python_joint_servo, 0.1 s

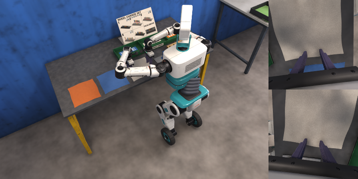R joints 98 -7 -97 80 -81 84 3, 389 113 839, 0 -1 -100, 99 -10 0, 50. L joints 107 67 -109 113 -85 85 129, 411 323 838, 0 0 -100, -99 10 0, 50. Torso joints 261. Base. Camera -910 978 2264, 58 -30 -76, -54 -84 -8
right.servo_j([1.712, -0.127, -1.686, 1.403, -1.410, 1.469, 0.046])
right.gripper.move(0.050)
left.servo_j([1.876, 1.169, -1.899, 1.969, -1.477, 1.484, 2.245])
left.gripper.move(0.050)
torso.move(0.261)
base.move(0.000, 0.000, 0.000)

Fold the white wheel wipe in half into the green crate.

right.servo_j([1.709, -0.127, -1.689, 1.403, -1.412, 1.466, 0.046])
left.servo_j([1.873, 1.169, -1.900, 1.970, -1.480, 1.481, 2.245])
